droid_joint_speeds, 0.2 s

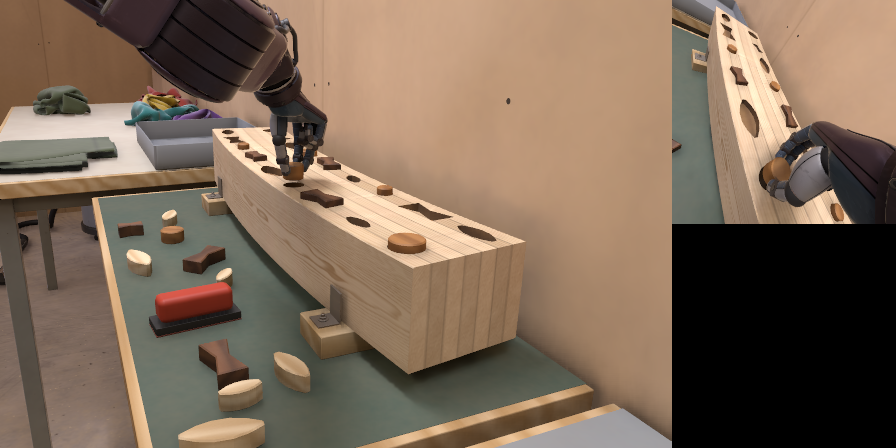R joints 53 12 -77 88 32 -62 38, 500 106 936, 0 -1 -100, 80 60 -1, 23, tips 12 22 104, 20 57 105, 5 58 105, -9 35 47, -18 35 43. Torso joints 790. Base. Camera 216 -708 1126, 38 87 -31, 92 -39 1

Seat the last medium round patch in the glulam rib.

[-0.01, 0.00, 0.00, -0.01, -0.01, 0.01, 0.00, 0.90, 0.000, 0.000, 0.000, 0.000, 0.000, 0.000, 0.000, 0.000, 0.000, 0.000, 0.000, 0.000, 0.000, 0.000, 0.000, 0.000, 0.000, 0.000, 0.00]
